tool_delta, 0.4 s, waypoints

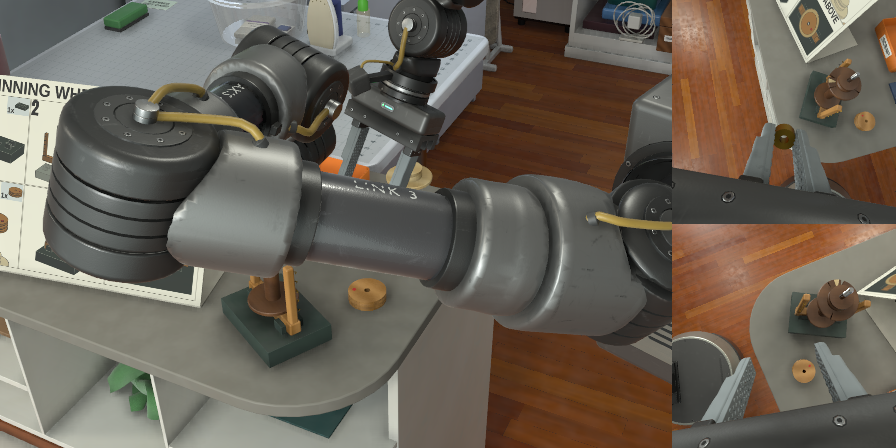R 12 651 997, -36 90 -22, -75 -15 64, 62. L -132 618 832, -32 85 42, 80 0 60, 20. Camera 898, -3 58 81, 100 4 0

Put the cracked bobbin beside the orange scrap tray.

R516557542485508549500 L500500500500500500481
